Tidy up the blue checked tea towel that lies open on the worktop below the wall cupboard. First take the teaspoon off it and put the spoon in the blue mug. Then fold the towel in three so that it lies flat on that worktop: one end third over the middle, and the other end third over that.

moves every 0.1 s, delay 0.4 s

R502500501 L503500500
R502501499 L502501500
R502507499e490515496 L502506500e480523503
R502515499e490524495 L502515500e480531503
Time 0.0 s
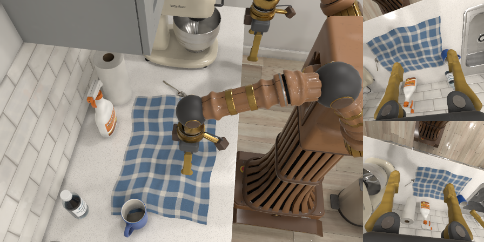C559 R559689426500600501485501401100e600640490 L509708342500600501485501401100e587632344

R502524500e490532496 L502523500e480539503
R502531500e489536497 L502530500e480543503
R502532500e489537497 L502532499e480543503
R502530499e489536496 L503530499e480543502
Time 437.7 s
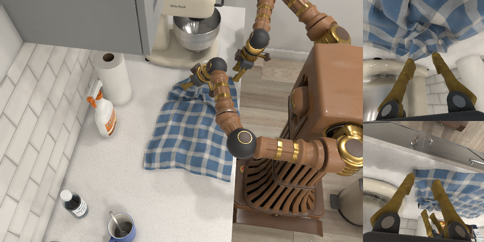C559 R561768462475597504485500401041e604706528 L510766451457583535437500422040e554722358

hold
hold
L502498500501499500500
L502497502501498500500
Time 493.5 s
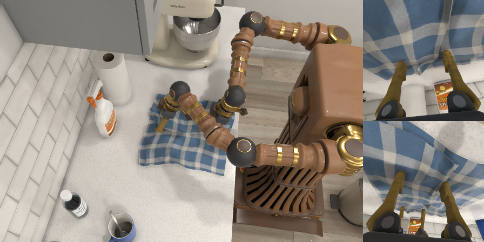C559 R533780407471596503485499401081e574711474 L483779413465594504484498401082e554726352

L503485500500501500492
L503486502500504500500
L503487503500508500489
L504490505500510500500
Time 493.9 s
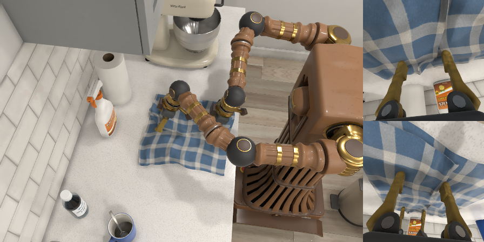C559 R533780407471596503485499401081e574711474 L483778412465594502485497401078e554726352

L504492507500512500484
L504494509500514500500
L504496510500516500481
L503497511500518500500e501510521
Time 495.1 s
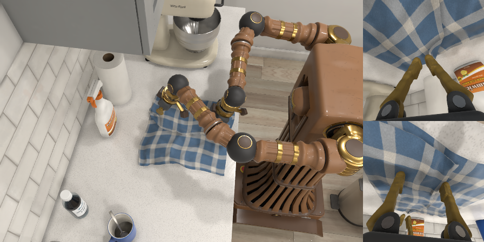C559 R533780407471596503485499401081e574711474 L484772420470594516445497416008e554724354

L504509500500505501503
L503509499501503500503
L503508499501502500496
L503505498
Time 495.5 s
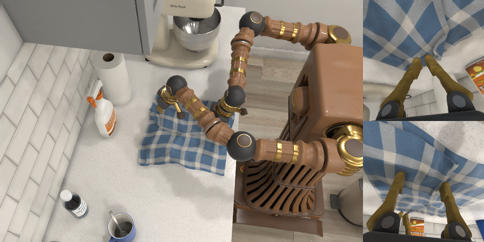C559 R533780407471596503485499401081e574711474 L484774423472594520434497425008e554725356

hold
hold
hold
hold
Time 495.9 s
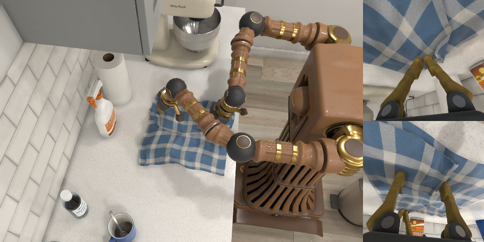C559 R533780407471596503485499401081e574711474 L484777423473594522431497428004e554726356

hold
hold
hold
L502499499
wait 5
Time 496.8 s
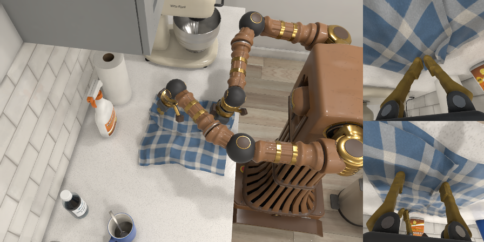C559 R533780407471596503485499401081e574711474 L484778423473594522431497428004e554727356

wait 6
L504503498
L504506498
L503508498
L503506498500500500508
L502504497
L501502496500500500513
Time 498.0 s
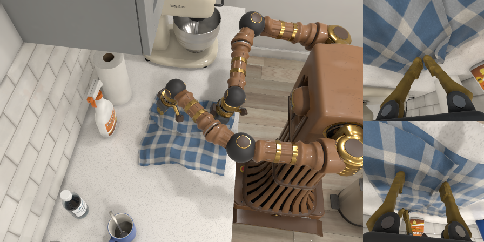C559 R533780407471596503485499401081e574711474 L484778423473594522431497428004e554727356

L500503495
L500503495499500500509
L499503494
L499504494499500500508
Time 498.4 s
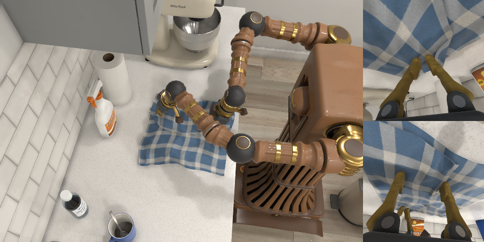C559 R533780407471596503485499401081e574711474 L484780423473594522431497428011e554728356

L499504493
L500505494500500500509
L499505493
L500505494500500500508
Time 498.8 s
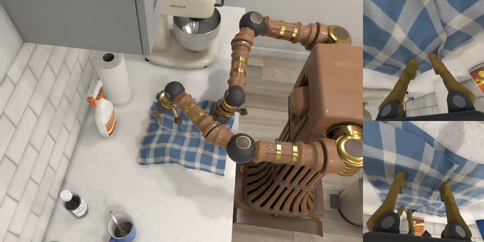C559 R533780407471596503485499401081e574711474 L482779422473594522431497428028e554727356

L499505493
L500505494499500501508
L499504493
L500504494499500501509
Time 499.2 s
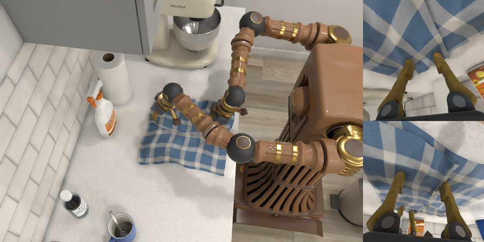C559 R533780406471596503485499401081e574711474 L481779421474594522431498428045e554727356

L499504493
L500504495499500500508
L500504494
L502503495499500500508
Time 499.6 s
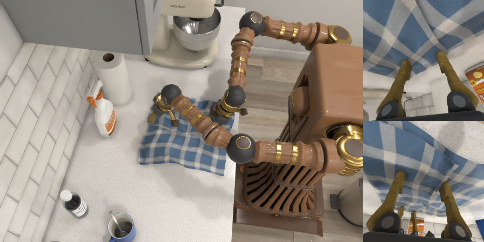C559 R533780407471596503485499401081e574711474 L480779419473594523431498428060e554727356

L501503494
L502503495
L502502495
L503502496499500501500
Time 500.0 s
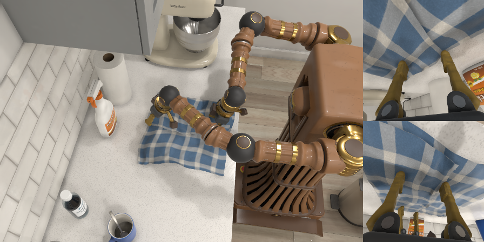C559 R533780406471596503485499401081e574711474 L478779418474594523431498428076e554727356

hold
hold
hold
hold
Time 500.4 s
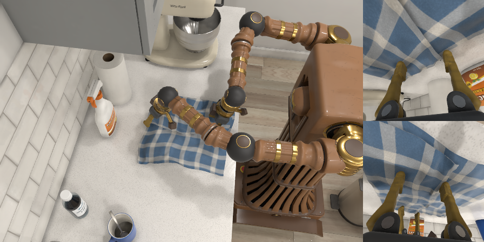C559 R533780407471596503485499401081e574711474 L477780417474594523431498428084e554727357

hold
hold
hold
hold
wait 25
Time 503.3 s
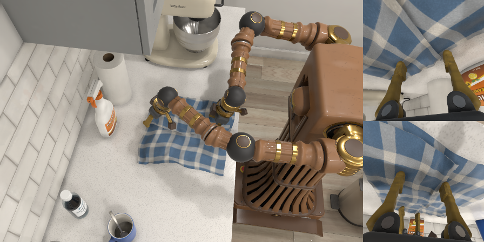C559 R533780407471596503485499401081e574711474 L477779417474594522431498428084e554727357

hold
hold
hold
hold
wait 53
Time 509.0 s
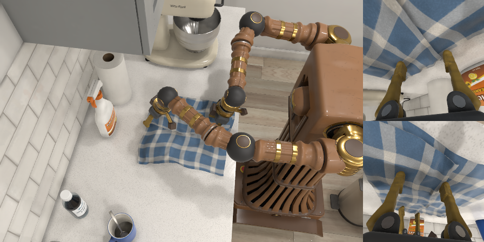C559 R533780407471596503485499401081e574711474 L477779417474594522431498428084e554727357

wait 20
R501503498 L505500497
R501500498 L505497497
R502495498 L505493497
R502490499 L506488498499500501503
R501485500 L507484497e502501518
R500483502499500500495 L509483495500500500491
R497483504 L511484491
R495486507501500500492 L514486488501501500484
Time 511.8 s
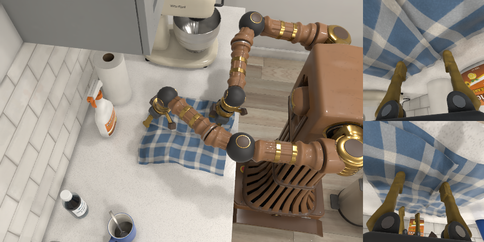C559 R533780406472596503485498401080e574710474 L477779416474594522431497428084e554727356

R492489510 L518488485501501500500
R490492512501500500493 L521491481501501500493
R487494515 L523494476
R484495518500500500493 L524496472500500500492
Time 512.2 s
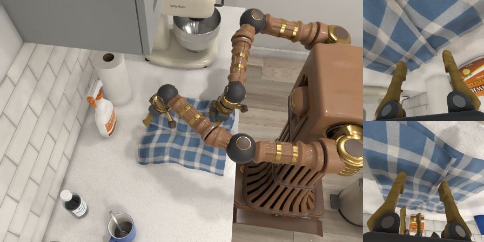C559 R533775407471596501485497401075e574708475 L477774415473594521431497427077e554726354

R482496520 L525497470e503508472
R481497521501500500492 L526498468500500499492
R479499522 L528500467
R478501523501500500493 L528502467501500498493
